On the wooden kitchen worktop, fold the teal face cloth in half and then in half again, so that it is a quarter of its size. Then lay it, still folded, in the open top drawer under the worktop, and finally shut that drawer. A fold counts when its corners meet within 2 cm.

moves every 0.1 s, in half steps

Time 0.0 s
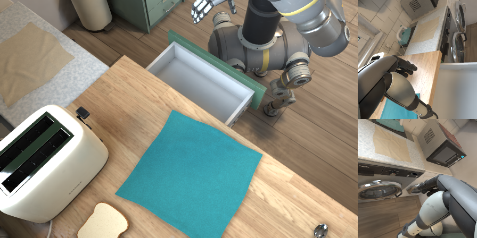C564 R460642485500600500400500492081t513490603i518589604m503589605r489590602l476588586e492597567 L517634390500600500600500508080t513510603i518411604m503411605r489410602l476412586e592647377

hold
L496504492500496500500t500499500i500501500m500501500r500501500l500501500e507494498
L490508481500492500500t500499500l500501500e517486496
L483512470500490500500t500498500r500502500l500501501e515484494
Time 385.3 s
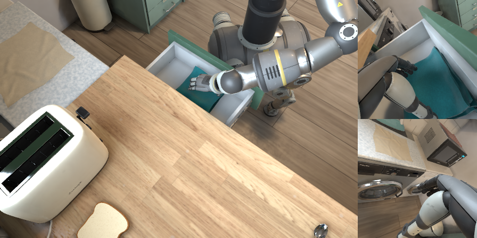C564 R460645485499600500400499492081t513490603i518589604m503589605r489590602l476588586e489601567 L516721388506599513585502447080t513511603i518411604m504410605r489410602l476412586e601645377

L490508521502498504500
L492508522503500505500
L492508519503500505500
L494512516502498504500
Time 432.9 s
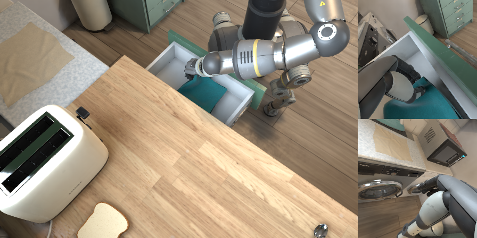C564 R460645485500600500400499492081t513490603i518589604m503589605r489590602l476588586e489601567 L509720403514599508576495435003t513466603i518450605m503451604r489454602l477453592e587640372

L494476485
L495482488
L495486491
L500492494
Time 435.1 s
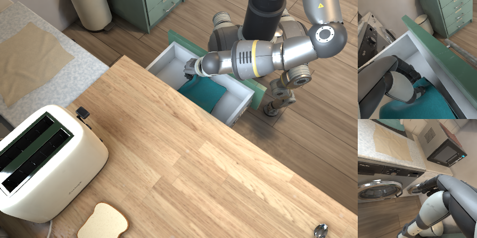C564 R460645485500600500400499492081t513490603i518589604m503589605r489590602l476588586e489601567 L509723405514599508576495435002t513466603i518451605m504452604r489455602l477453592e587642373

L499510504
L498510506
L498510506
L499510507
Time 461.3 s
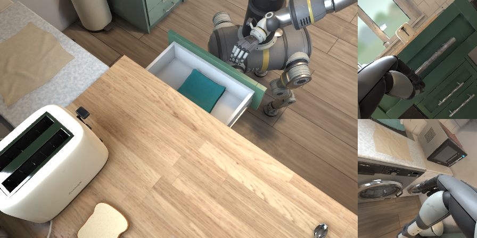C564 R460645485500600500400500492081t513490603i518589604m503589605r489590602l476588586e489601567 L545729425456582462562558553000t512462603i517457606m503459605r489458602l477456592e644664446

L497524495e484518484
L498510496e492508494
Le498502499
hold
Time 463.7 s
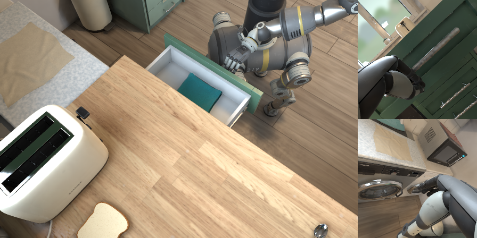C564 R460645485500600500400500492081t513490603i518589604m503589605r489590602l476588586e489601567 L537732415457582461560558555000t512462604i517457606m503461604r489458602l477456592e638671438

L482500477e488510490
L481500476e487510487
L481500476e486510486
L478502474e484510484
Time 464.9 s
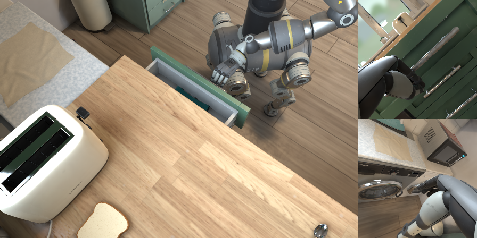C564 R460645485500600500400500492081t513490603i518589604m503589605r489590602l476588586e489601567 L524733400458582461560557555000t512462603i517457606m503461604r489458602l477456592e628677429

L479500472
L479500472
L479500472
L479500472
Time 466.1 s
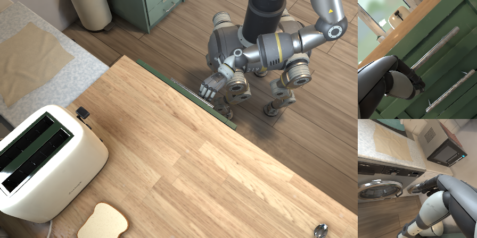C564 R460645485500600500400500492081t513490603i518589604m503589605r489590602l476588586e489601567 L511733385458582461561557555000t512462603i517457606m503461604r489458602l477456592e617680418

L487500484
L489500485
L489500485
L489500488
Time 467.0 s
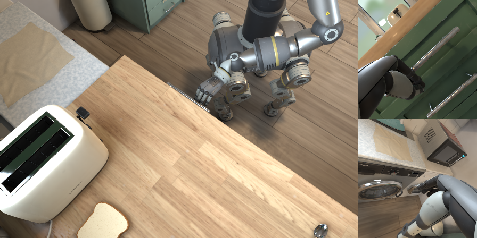C564 R460645485500600500400500492081t513490603i518589604m503589605r489590602l476588586e489601567 L508733381458582461560557555000t512462603i517457606m503461604r489458602l477456592e614680416

L497502495
L494502492
L491500489
L492500488
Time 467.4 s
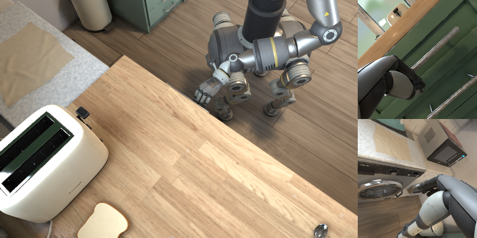C564 R460645485500600500400500492081t513490603i518589604m503589605r489590602l476588586e489601567 L507733379458582461560557555000t512462603i517457606m503461604r489458602l477456592e613681415

L492500488
L493500489
L492500491
L492500491
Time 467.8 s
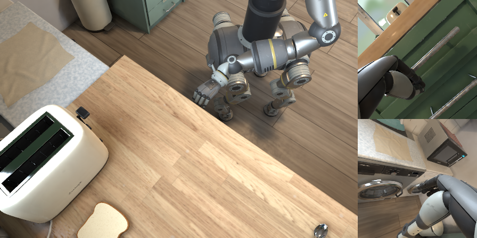C564 R460645485500600500400500492081t513490603i518589604m503589605r489590602l476588586e489601567 L505732378458582461560557555000t512462603i517457606m503461604r489458602l477456592e612681414

L493500489
L492500488
L492500488
L491500489
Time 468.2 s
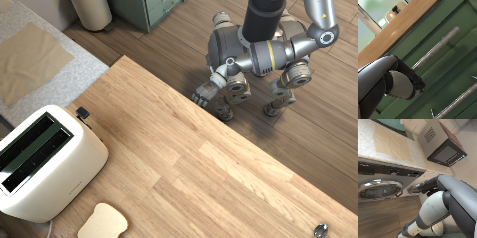C564 R460645485500600500400500492081t513490603i518589604m503589605r489590602l476588586e489601567 L504732376458582461560557555000t512462603i517457606m503461604r489458602l477456592e610681412

L491500489
L491502489
L491502489
L492500491500500500500
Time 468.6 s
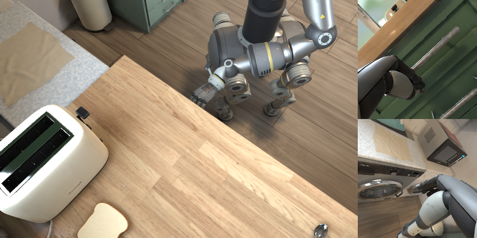C564 R460645485500600500400500492081t513490603i518589604m503589605r489590602l476588586e489601567 L502732374458582461560558555000t512462603i517457606m503461604r489458602l477456592e608681411

L492500491
L492500491
L491500489
L492500491
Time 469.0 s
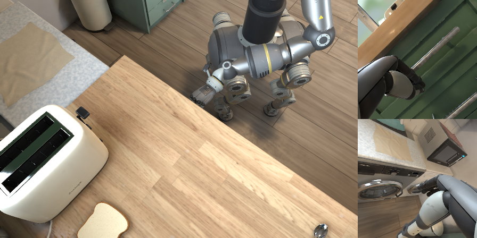C564 R460645485500600500400500492081t513490603i518589604m503589605r489590602l476588586e489601567 L500732372458582461560558555000t512462603i517457606m503460604r489458602l477456592e606681410

L492500491
L494500492
L495500493
L497500495
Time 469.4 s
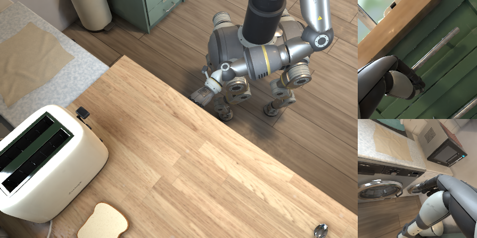C564 R460645485500600500400500492081t513490603i518589604m503589605r489590602l476588586e489601567 L499732370458582461560557555000t512462603i517457606m503460604r489458602l477456592e605681409

L497500495
L495500496
L495500493
hold
L500502500
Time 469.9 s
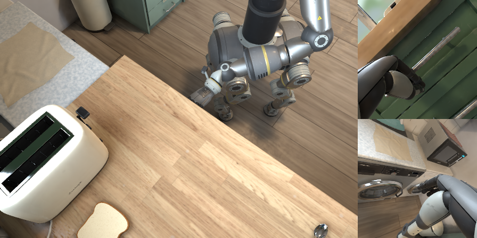C564 R460645485500600500400500492081t513490603i518589604m503589605r489590602l476588586e489601567 L499732370458582461560558555000t512462603i517457606m503462604r489458602l477456592e605681409

hold
hold
L498500499
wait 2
L513500513
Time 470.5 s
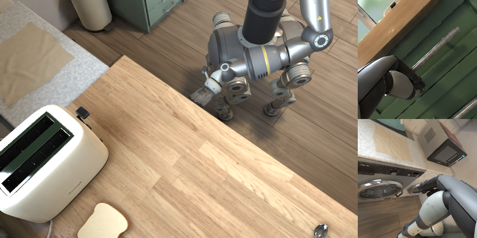C564 R460645485500600500400500492081t513490603i518589604m503589605r489590602l476588586e489601567 L499732370458582461560558555000t512462603i517457606m503461604r489458602l477456592e605681409

L525498529t502491496i500508497m500500499l500499500
L533498538t501500499i500501499m500496500r500496500l500496500
L532498540t501503501i500499500m500496501r500497500l500497500
L533498535t500507501i500495499m500493501r500494500l500495500
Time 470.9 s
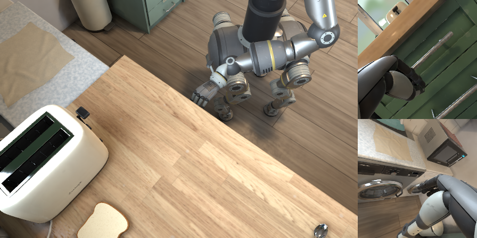C564 R460645485500600500400500492081t513490603i518589604m503589605r489590602l476588586e489601567 L505732377458582461560557555000t512464603i518456606m503457604r489455602l477453592e611680412

L534494528500504500500t500504501i500498500m500496501r500498500l500498500
L532490527501506498500t500506501i500495500m500494501r500495500l500495500
L529488527501506498500t500502500i500498500m500498500r500498500l500498500
L529484524t500505500i500496500m500496500r500495500l500495500
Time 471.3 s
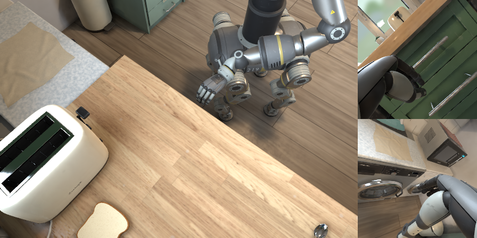C564 R460645485500600500400500492081t513490603i518589604m503589605r489590602l476588586e489601567 L512730383457582463563557554006t512470605i518451605m503451605r489451602l477449592e618677414

L530480523500506500500t500501500i500499500m500499500r500499500l500499500
L530478520501506498500t500504500i500496500m500496500r500497500l500497500
L528478516503506500500t500501500i500499500m500499500r500499500l500499500
L527476515502506501500t500505500i500496500m500496500r500496500l500496500
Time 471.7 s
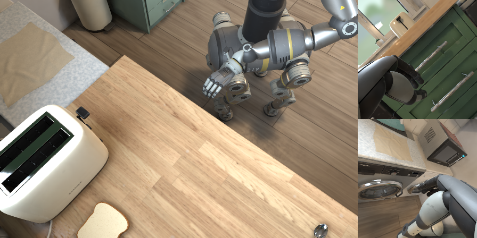C564 R460645485500600500400500492081t513490603i518589604m503589605r489590602l476588586e489601567 L518726388456583465565556552012t512473604i518448605m503448605r489448602l477446592e626671413

L530474514500508500500t500502500i500499500m500499500r500499500l500499500
L531472513501508498500t500504500i500496500m500496500r500496500l500496500e534466500
L531472513501508498500t500501500i500499500m500499500r500499500l500499500e533464499
L531472513501508498500t501504500i500496500m500496500r500496500l500496500e532462496
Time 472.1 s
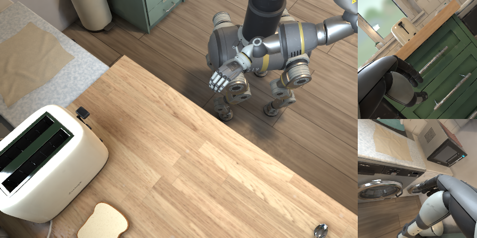C564 R460645485500600500400500492081t513490603i518589604m503589605r489590602l476588586e489601567 L524720390455583468568555549017t512476604i518446605m503446605r489445602l477443592e633664413

L531470513501508498500t501501500i500499500m500499500r500499500l500499500
L529470512501508498500t500504500i500496500m500496500r500496500l500496500
L528468510501506498500t500501500i500499500m500499500r500499500l500499500
L528470508501506498500t500504500i500496500m500496500r500496500l500496500
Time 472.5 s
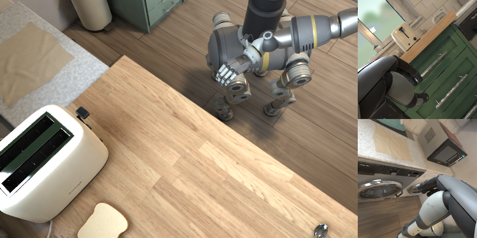C564 R460645485500600500400500492081t513490603i518589604m503589605r489590602l476588586e489602567 L531713393454584472571554545024t513479604i518442605m503442605r489442602l477440592e639655412

L523472504501506498500t500501500i500499500m500499500r500499500l499499500
L519476503t500504500i500496500m500496500r500496500l499496500
L516478503500504500500t500507500i500494500m500494500r500494500l500494500
L509486502t500510500i500490500m500491500r500491500l501493500
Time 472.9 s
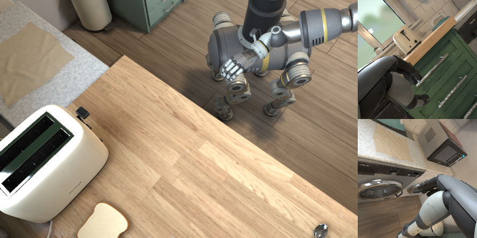C564 R460645485500600500400500492081t513490603i518589604m503589605r489590602l476588586e489602567 L535708394454585474573553543032t512483604i518438605m503438605r489438602l477436592e643647411

Lt500511500i500489500m500489500r500489500l500489500
Lt500512500i500489500m500489500r500489500l500491499
Lt500512500i500489500m500489500r500489500l500492498
Lt500512500i500489500m500489500r500489500l500492497
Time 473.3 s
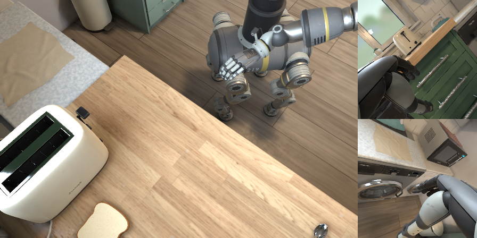C564 R460645485500600500400500492081t513490603i518589604m503589605r489590602l476588586e489602567 L535707394454585474573553542059t512497605i518424606m503425605r489424602l477425592e644647411

Lt500511500i500490500m500489500r500489500l499489495
Lt500510499i500490499m500489500r500490500l499491496
Ll499493497
Ll499495497
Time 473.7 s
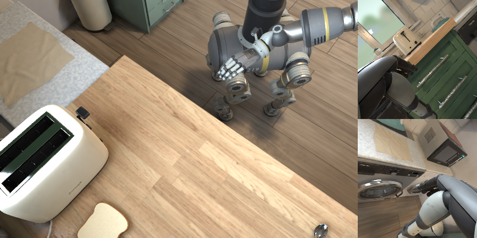C564 R460645485500600500400500492081t513490603i518589604m503589605r489590602l476588586e489602567 L536707394454585474573553542080t512510604i518413605m503411606r489411603l477415588e644647411

Lr500499500
hold
hold
Ll501501501
hold
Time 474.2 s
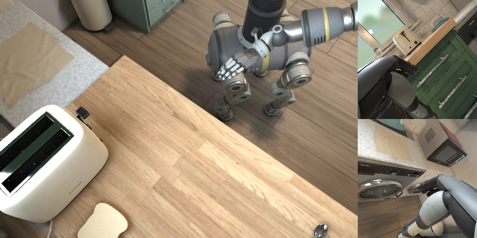C564 R460645485500600500400500492081t513490603i518589604m503589605r489590602l476588586e489602567 L536707394454585474573553542080t512510603i518413605m503410606r489410603l476412586e644647411

Ll501500500
Ll500499500
hold
hold
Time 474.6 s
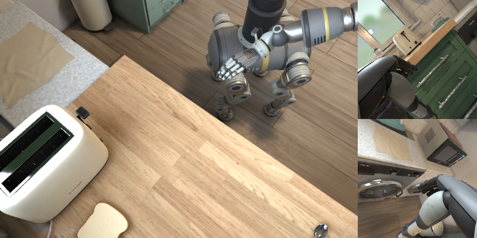C564 R460645485500600500400500492081t513490603i518589604m503589605r489590602l476588586e489602567 L536707394454585474573553542080t512510603i518412605m503410606r489410603l477412586e644647411

hold
hold
hold
hold
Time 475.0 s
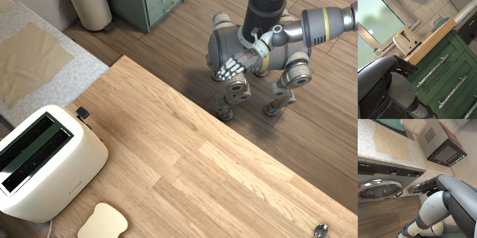C564 R460645485500600500400500492081t513490603i518589604m503589605r489590602l476588586e489602567 L536707394454585474573553542080t512510603i518412605m503410606r489410603l477412586e644647411

done
